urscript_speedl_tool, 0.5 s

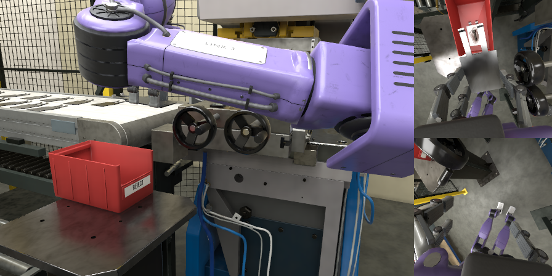R 303 174 803, -39 90 -18, 86 42 27, 128. L -126 97 787, -9 100 4, 37 0 93, 80. Camera 1263, 0 25 97, 100 -1 0

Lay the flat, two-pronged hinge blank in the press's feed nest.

speedl(in_tool([0.000, 0.000, 0.000, 0.00, 0.00, 0.00]), a=5) # right
rq_move(0) # right
speedl(in_tool([0.009, 0.160, -0.030, -0.07, 0.05, 0.68]), a=5) # left
rq_move(118) # left
